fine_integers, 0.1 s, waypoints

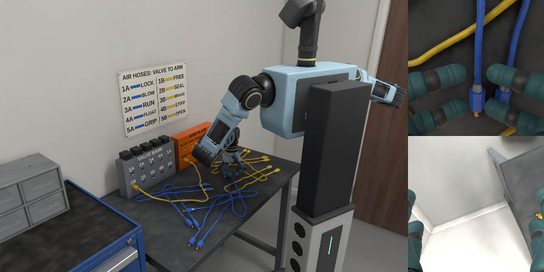R 302 -365 1031, 0 0 -100, 0 100 0, 112, tips 19 -66 131, 19 66 131, -19 66 131, -19 -66 131. L 345 112 831, -11 3 -99, 30 95 0, 15, tips 19 16 108, 19 -15 107, -19 -15 107, -19 16 107. Base. Camera -719 779 1549, 83 -41 -37, -45 -90 -2
30191,-36530,103096,-71,31390,27,11170,1856,-6599,13110,1857,6589,13114,-1857,6589,13114,-1857,-6592,13112,34453,11155,83141,-4670,-29893,-258,1529,1857,1600,10786,1857,-1549,10717,-1857,-1538,10717,-1857,1560,10740,0,0,0

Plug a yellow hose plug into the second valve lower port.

30220,-36570,103096,-24,31338,55,11170,1856,-6583,13117,1857,6567,13123,-1857,6567,13123,-1857,-6567,13123,34382,11213,82710,-4672,-29945,-236,1884,1857,1792,10940,1857,-1800,10910,-1857,-1772,10910,-1857,1810,10933,-13,-26,-1
